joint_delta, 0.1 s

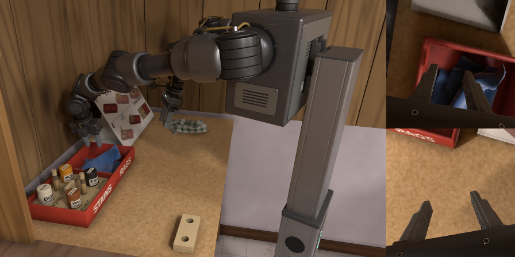R joints 86 10 -105 104 -63 -19 129, 483 -5 170, 18 23 -96, 78 -62 0, 60. L joints 79 4 -136 26 -35 43 -106, 705 179 81, 6 -29 -95, -92 -38 6, 40. Torso joints 911. Base. Camera -226 920 683, 48 -77 -42, -84 -54 3

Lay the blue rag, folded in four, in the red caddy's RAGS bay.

L441462421388581571562500 B500500500
